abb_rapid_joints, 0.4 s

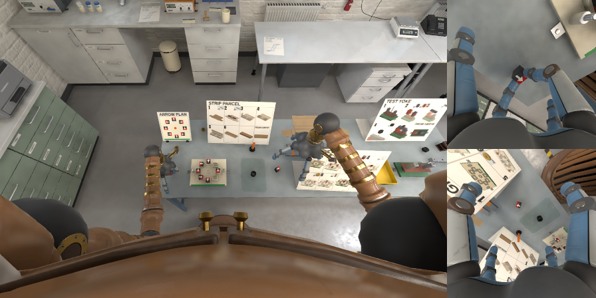R joints -83 -41 72 123 40 -104 -63, 461 -365 296, 0 0 -100, 0 100 0, 195, tips 0 -110 179, 109 0 179, 0 109 179, -109 0 179. L joints -5 -7 17 91 2 -85 81, 469 336 47, 0 0 -100, 5 -100 0, 18, tips 0 19 177, 122 0 175, 0 -19 178, -119 0 176. Torso joints 741. Base. Head 0 63. Camera 98 -2 1105, 45 0 -89, 0 -100 0
T_ROB_R: MoveAbsJ [-82.8,-41.2,72.0,122.7,40.2,-103.6,-62.6], vmax, fine, tool0;
T_ROB_R: g_MoveTo 195.4;
T_ROB_R: Set_thumb [0.0,-109.6,178.9];
T_ROB_R: Set_index [109.4,-0.1,179.0];
T_ROB_R: Set_middle [0.0,109.4,179.0];
T_ROB_R: Set_ring [-109.4,-0.1,179.0];
T_ROB_L: MoveAbsJ [-5.3,-6.7,17.0,91.0,2.3,-84.6,81.2], vmax, fine, tool0;
T_ROB_L: g_MoveTo 17.9;
T_ROB_L: Set_thumb [0.0,18.5,177.4];
T_ROB_L: Set_index [121.5,0.1,175.1];
T_ROB_L: Set_middle [0.2,-19.0,177.8];
T_ROB_L: Set_ring [-118.6,0.0,176.4];
Set_torso [741.1];
Set_base [0.0,0.0,0.0];
Set_head [-0.1,63.0];

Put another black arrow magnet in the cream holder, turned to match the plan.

T_ROB_L: MoveAbsJ [-5.4,-7.5,16.7,96.5,2.4,-89.2,79.6], vmax, fine, tool0;
T_ROB_L: g_MoveTo 2.9;
T_ROB_L: Set_thumb [0.0,-8.8,158.7];
T_ROB_L: Set_index [121.7,0.1,175.1];
T_ROB_L: Set_middle [0.1,20.7,147.7];
T_ROB_L: Set_ring [-118.1,0.0,176.8];
Set_base [0.0,-0.1,0.0];
